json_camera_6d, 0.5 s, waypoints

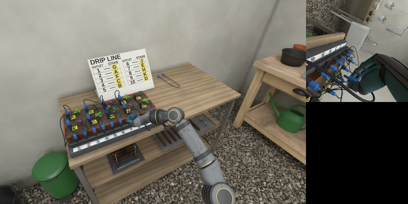R -98 73 751, -57 -17 80, -79 38 -48, 8, tips 13 28 104, 17 48 105, 4 48 105. Base. Camera 1544, 0 -78 -63
{"arm": {"position": [-0.098, 0.073, 0.751], "rotation": [0.225, 0.908, 0.353, -0.791, 0.382, -0.478], "gripper": 0.008, "thumb": [0.013, 0.028, 0.104], "index": [0.017, 0.048, 0.105], "middle": [0.004, 0.048, 0.105]}, "base": [0.000, 0.000, 0.000]}

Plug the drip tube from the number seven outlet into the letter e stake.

{"arm": {"position": [-0.097, -0.020, 0.675], "rotation": [0.225, 0.909, 0.352, -0.791, 0.381, -0.478], "gripper": 0.000, "thumb": [0.015, 0.045, 0.098], "index": [0.017, 0.037, 0.101], "middle": [0.004, 0.043, 0.102]}, "base": [0.002, -0.001, 0.000]}
